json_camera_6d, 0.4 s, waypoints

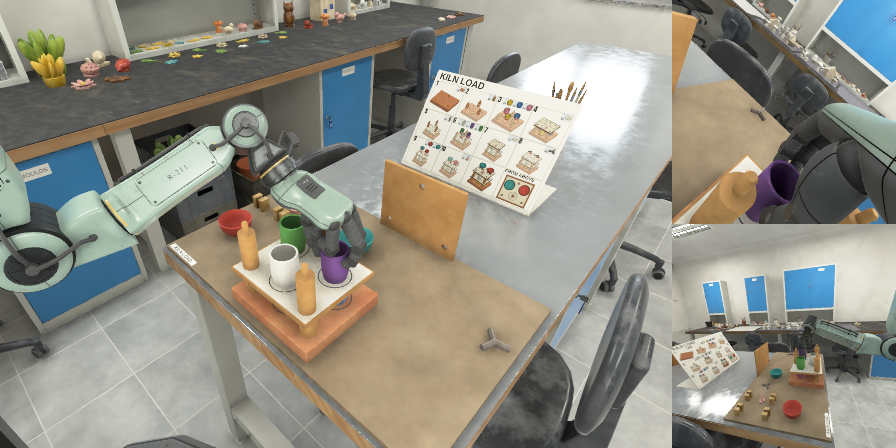R -1 51 746, 13 83 54, 85 18 -49, 44, tips 19 21 149, 31 84 150, 8 84 150, -13 52 68. Base. Camera 645, 0 -80 -60
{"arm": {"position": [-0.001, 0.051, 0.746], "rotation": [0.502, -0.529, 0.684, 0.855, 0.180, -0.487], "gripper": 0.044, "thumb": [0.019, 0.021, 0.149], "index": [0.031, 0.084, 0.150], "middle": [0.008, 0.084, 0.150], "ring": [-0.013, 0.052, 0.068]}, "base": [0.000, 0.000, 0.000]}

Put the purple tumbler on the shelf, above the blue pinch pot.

{"arm": {"position": [-0.002, 0.051, 0.746], "rotation": [0.502, -0.530, 0.683, 0.854, 0.180, -0.488], "gripper": 0.051, "thumb": [0.019, 0.016, 0.149], "index": [0.031, 0.090, 0.150], "middle": [0.009, 0.089, 0.150], "ring": [-0.013, 0.052, 0.068]}, "base": [0.000, 0.000, 0.000]}
